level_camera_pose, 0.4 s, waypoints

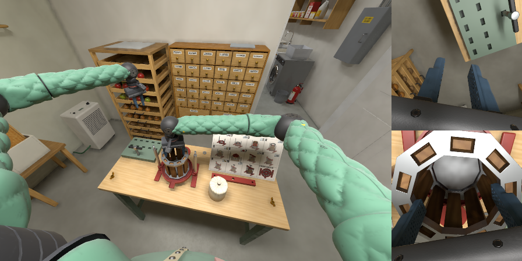R -117 596 460, -1 100 0, -99 -1 -15, 87. L -362 449 743, 0 100 0, -71 0 -70, 32. Camera 801, 0 67 74, 100 0 0
R471649365499600500401499485087 L409612436500600500429500430032

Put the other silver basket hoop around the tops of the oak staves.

R471650365500600500401500485077
